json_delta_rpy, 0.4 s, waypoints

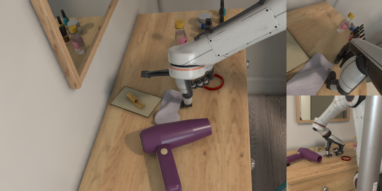R 577 -143 903, 0 0 -100, 1 -100 0, 15, tips 25 41 155, 24 93 157, 9 61 106, -14 57 94, -30 56 85. Camera 456 592 1664, 25 -67 -70, -97 -18 -17

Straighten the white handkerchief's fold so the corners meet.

{"arm": {"position": {"x": 7.1, "y": -0.6, "z": -0.8}, "rotation": {"roll": 0.0, "pitch": -0.1, "yaw": -0.9}, "thumb": {"thumb_x": 0.1, "thumb_y": -0.2, "thumb_z": 0.0}, "index": {"index_x": -0.2, "index_y": 0.0, "index_z": -0.1}, "middle": {"middle_x": -0.1, "middle_y": 0.0, "middle_z": 0.1}, "ring": {"ring_x": 0.0, "ring_y": 0.0, "ring_z": -0.1}, "little": {"little_x": 0.4, "little_y": 0.0, "little_z": 0.2}}}
